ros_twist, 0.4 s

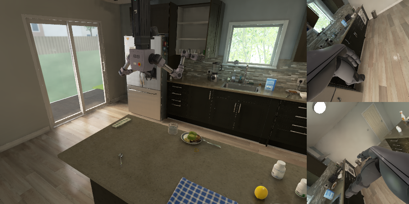R 626 -465 594, 88 -43 -21, -44 -90 0, 96, tips 15 -12 123, 26 106 124, 5 106 125, -16 106 122, -40 102 103. L 398 303 195, 6 -6 -100, -70 70 -9, 35, tips 15 -21 125, 23 -72 125, 5 -72 125, -11 -40 66, -27 -38 60. Base. Camera -1394 -1598 852, 66 66 -37, 71 -71 0

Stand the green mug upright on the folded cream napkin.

right_twist: {linear: {x: 0.000, y: 0.000, z: 0.000}, angular: {x: 0.00, y: 0.00, z: 0.00}}
right_gripper: {position: 0.096}
right_thumb: {thumb_x: 0.000, thumb_y: 0.000, thumb_z: 0.000}
right_index: {index_x: 0.000, index_y: 0.000, index_z: 0.000}
right_middle: {middle_x: 0.000, middle_y: 0.000, middle_z: 0.000}
right_ring: {ring_x: 0.000, ring_y: 0.000, ring_z: 0.000}
right_little: {little_x: 0.000, little_y: 0.000, little_z: 0.000}
left_twist: {linear: {x: 0.000, y: 0.000, z: 0.000}, angular: {x: 0.00, y: 0.00, z: 0.00}}
left_gripper: {position: 0.035}
left_thumb: {thumb_x: 0.000, thumb_y: 0.000, thumb_z: 0.000}
left_index: {index_x: 0.000, index_y: 0.000, index_z: 0.000}
left_middle: {middle_x: 0.000, middle_y: 0.000, middle_z: 0.000}
left_ring: {ring_x: 0.000, ring_y: 0.000, ring_z: 0.000}
left_little: {little_x: 0.000, little_y: 0.000, little_z: 0.000}
cmd_vel: {linear: {x: 0.280, y: -0.129}, angular: {z: 0.507}}
